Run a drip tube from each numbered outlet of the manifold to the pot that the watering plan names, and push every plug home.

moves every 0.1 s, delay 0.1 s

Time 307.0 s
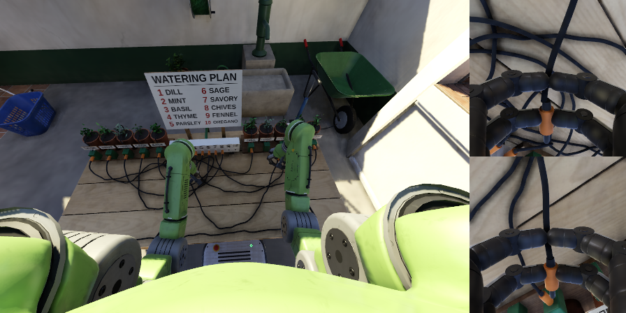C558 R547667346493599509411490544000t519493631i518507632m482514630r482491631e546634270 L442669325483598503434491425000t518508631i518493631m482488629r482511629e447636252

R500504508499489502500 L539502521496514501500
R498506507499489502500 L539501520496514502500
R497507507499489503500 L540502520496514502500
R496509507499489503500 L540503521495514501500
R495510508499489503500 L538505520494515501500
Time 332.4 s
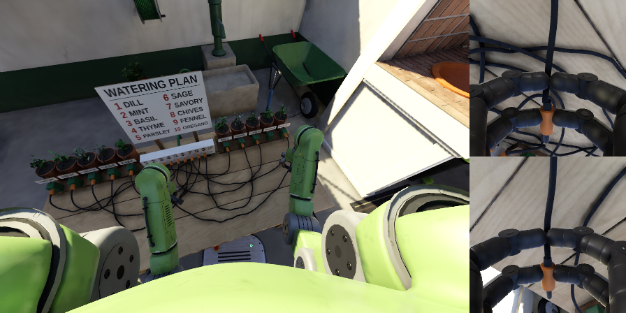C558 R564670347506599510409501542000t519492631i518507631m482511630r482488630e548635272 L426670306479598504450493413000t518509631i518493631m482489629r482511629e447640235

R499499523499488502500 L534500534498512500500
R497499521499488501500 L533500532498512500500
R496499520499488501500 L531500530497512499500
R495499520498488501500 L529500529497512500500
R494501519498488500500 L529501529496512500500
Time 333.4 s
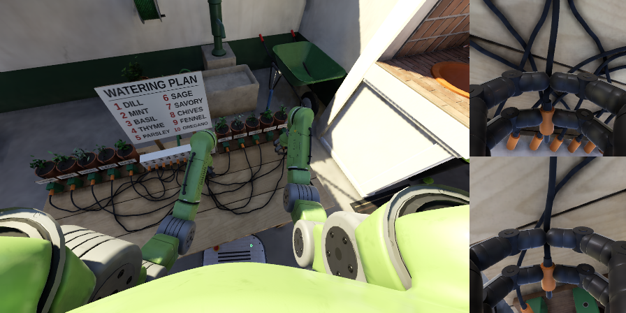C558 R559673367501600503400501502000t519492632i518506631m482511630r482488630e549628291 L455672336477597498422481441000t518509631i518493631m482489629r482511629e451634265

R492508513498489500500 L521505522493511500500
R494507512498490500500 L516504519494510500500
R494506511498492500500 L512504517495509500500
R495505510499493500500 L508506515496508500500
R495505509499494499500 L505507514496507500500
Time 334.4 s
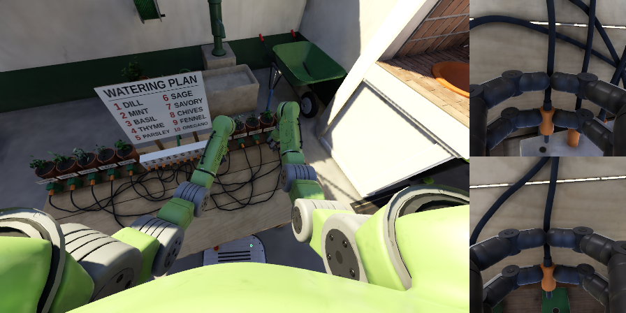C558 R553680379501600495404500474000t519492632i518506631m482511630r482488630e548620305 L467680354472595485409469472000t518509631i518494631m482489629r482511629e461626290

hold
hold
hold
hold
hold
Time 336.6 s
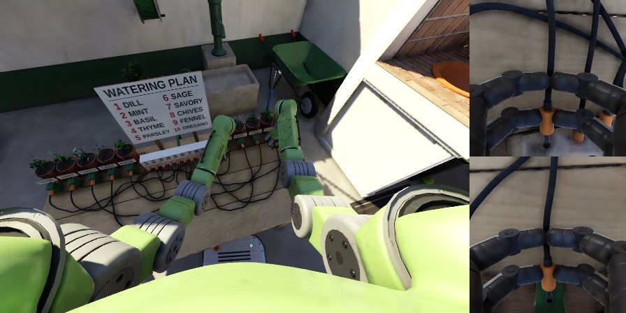C558 R551680381501600495404500473000t519492632i518506631m482511630r482488630e547619307 L467680355472595487409469473000t518509631i518494631m482489629r482511629e461627290

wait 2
R500499500 L499499500
hold
R499498501 L499499501
R498498501 L499499501
R498498501 L499499502
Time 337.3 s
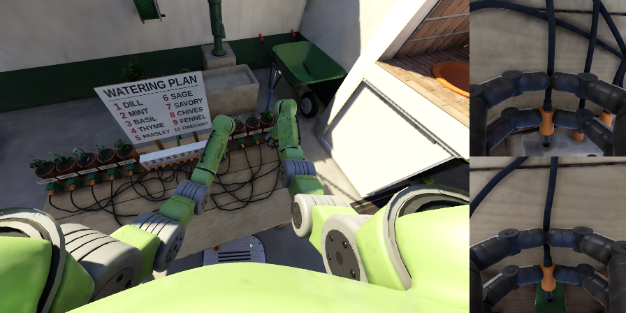C558 R551680382501600495404500473000t519492632i518506631m482511630r482488630e547618308 L466680356472595487409469472000t518509631i518494631m482489629r482511629e461626290

R499499500 L499499501
R499499501 L498498501
R498499501 L498498501
R498499502 L499499502
R499499502 L499499502
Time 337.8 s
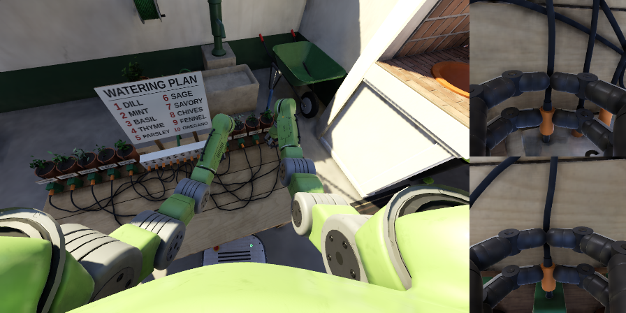C558 R551680383501600495404500473000t519492632i518506631m482511630r482488630e547618309 L466680357472595487409469473000t518509631i518494631m482489629r482511629e461626291

R499499502 L498499502
R499499502 L498499502
L498499503
R498499502 L498499503
hold
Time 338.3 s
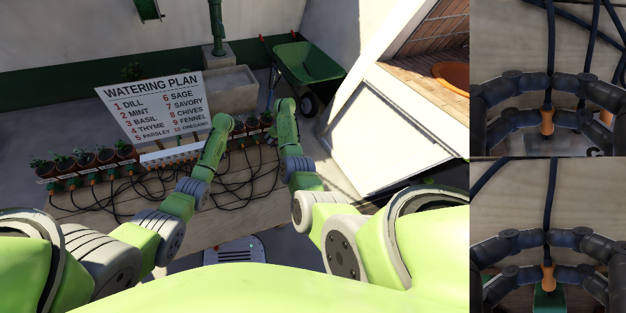C558 R551680384501600495404500473000t519492632i518506631m482511630r482489630e547617310 L466680359472595487409469473000t518509631i518494631m482489629r482511629e461625293

hold
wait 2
L499499500i500530473
L499499501
L498499502
L498499503
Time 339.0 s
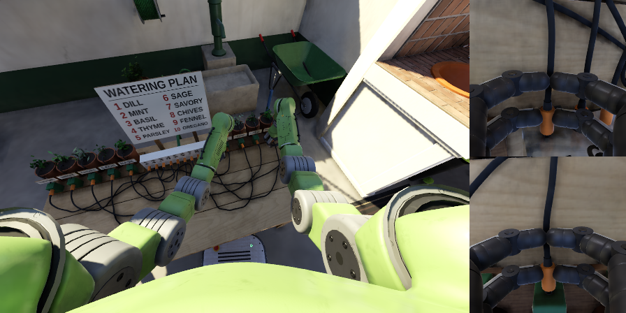C558 R551680384501600495404500473000t519492632i518506631m482511630r482488630e546617310 L466680359472595487409469473000t518509631i518494631m482489629r482511629e461625293

L498499504
L498499504
L497498504
L497498505
L497498506
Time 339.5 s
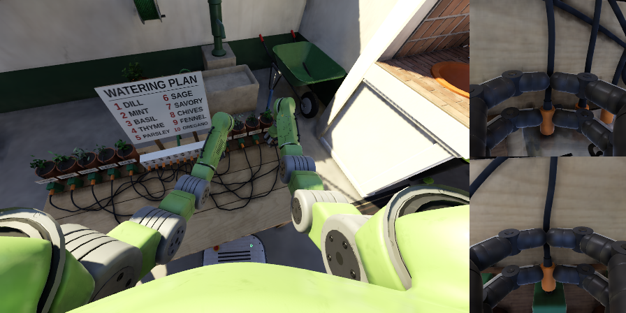C558 R550680385501600495404500473000t519492632i518506631m482511630r482488630e546616311 L465680360472595487409470472000t518509631i518494631m482489629r482511629e461624295

L497498506
L497498505
L497498505
hold
hold
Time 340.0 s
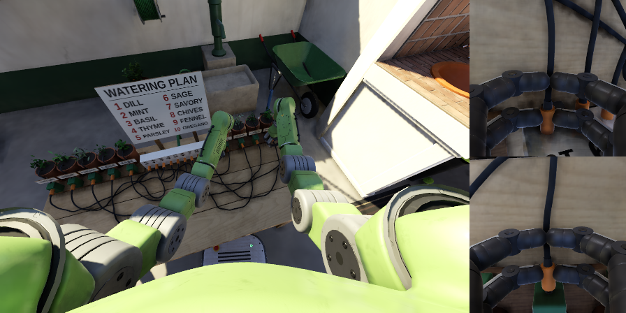C558 R550680385501600495404500473000t519492632i518506631m482511630r482488630e546616311 L465680362472595487409470472000t518509631i518494631m482489629r482511629e461624296

L497498503
L497498501
L498499499
L499499497
hold
hold
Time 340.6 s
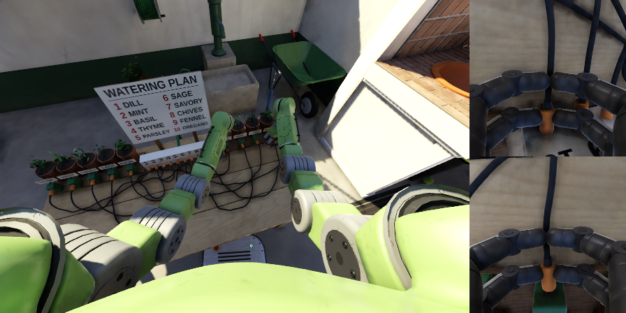C558 R550680384501600495404500473000t519492632i518506631m482511630r482488630e546617310 L465680361472595488409470473000t518509631i518494631m482489629r482511629e461624294

hold
hold
R499498501
R499498502
R499498503
R498498504
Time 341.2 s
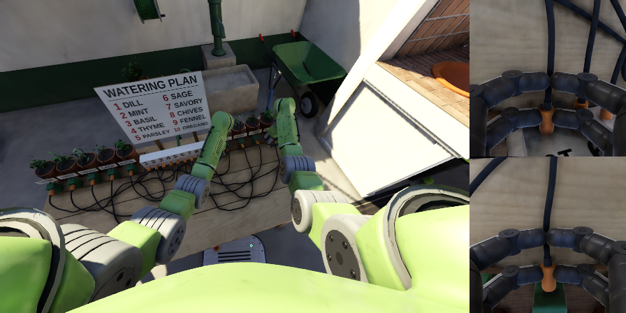C558 R551680384501600495404500473000t519492632i518506631m482511630r482489630e547617310 L465680361472595487409469473000t518509631i518494631m482489629r482511629e461624294

hold
R498497504
R498497505
R497497506
R497497506
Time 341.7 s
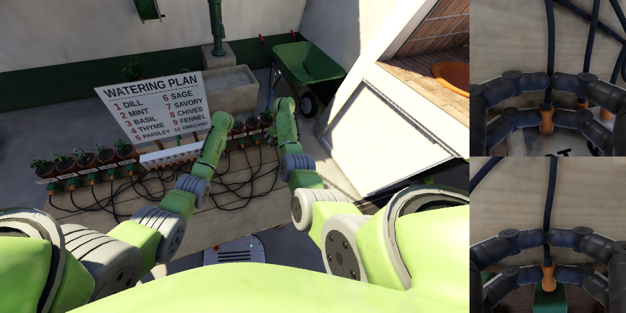C558 R550680385501600495404500473000t519492632i518506631m482511629r482489630e546615312 L465680361472595487409469473000t518509631i518494631m482489630r482511629e461624295

R497497507
R497497505
R498497505
hold
R498497504
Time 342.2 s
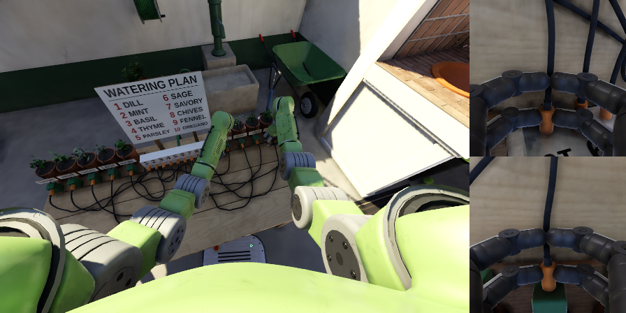C558 R550680387501600495404500473000t519492632i518506631m482511629r482489630e546615313 L465680361472595487409469473000t518509631i518494631m482488630r482511629e461624295

R499498501
R500498499
R501499497
R500499497
R500499497
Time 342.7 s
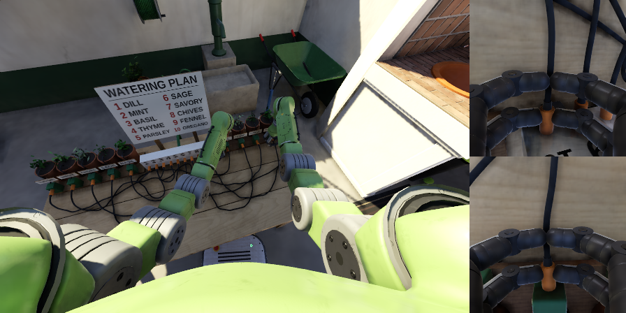C558 R550680386501600495404500473000t519492631i518506631m482511629r482489630e546615311 L465680360472595487409469473000t518509631i518494631m482489630r482511629e461624294

hold
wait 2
R499498498
hold
R500499498
R500499498
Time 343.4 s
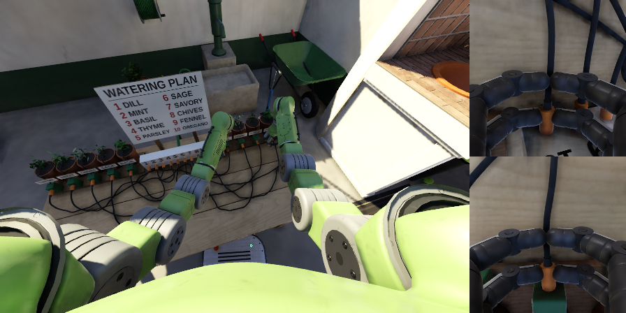C558 R550680385501600495404500473000t519492631i518506631m482511629r482489630e546615311 L465680360472595487409469473000t518509631i518494631m482489630r482511629e461624294

hold
Rt500519484i500472475m500474480r500526480 Lt500481484i500528475m500526480r500474480
Rt500509491i500484487m500484490r500516490 Lt500490491i500516487m500516490r500484490
Rt500496497i500503496m500499498r500501498 Lt500504498i500497497m500501499r500500499
Rt500490499i500511499m500507501r500494501 Lt500509500i500489499m500494501r500507501
Rt500490500i500513500m500508501r500493501 Lt500510501i500487500m500493501r500508501
Rm500507502r500493501 L499500498i500489501m500493501r500507501
Rt500498501i500504501m500503501r500496501 Lt500502500i500496500m500496500r500503500
Rr500499500 Lm500499500
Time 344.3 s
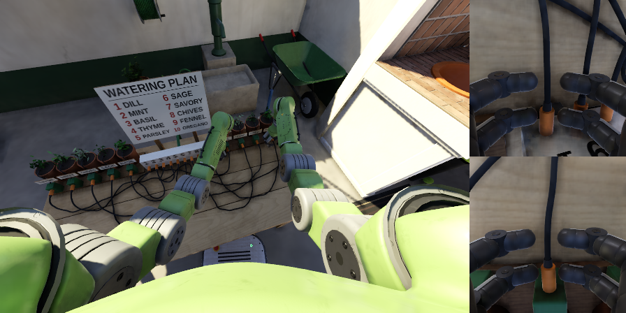C558 R550680385501600495404500473021t519481630i518518630m482519631r482482631e546616311 L465680360472595487409469473021t518519631i518481630m482481631r482519631e461624294

R500493498m500499500r500501500 L502493498i500501500m500501500r500499500
R501481496501500500500 L506480497502500499500
R502474490503501500500 L508473491504500498500
R504476479505502501500 L505475480508500497500
R506483470506503502500 L500483470510499497500
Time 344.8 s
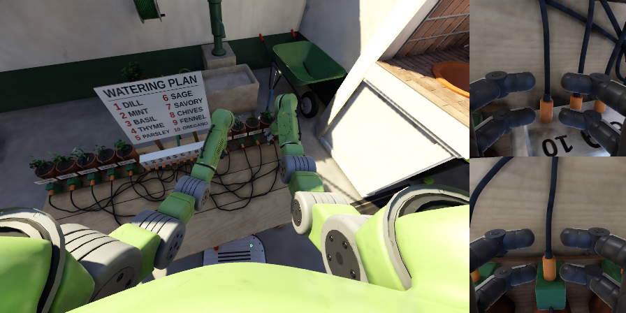C558 R551673383501600498404500474020t519482631i518518631m482518631r482482631e547619305 L467673358474596491408472471020t518518630i518482630m482482631r482518630e460626288

R506490466506503502500 L496489463510499497500
R505495472504502501500 L494493467507499498500
R502499485 L496497482
R500500496 L498500496
hold
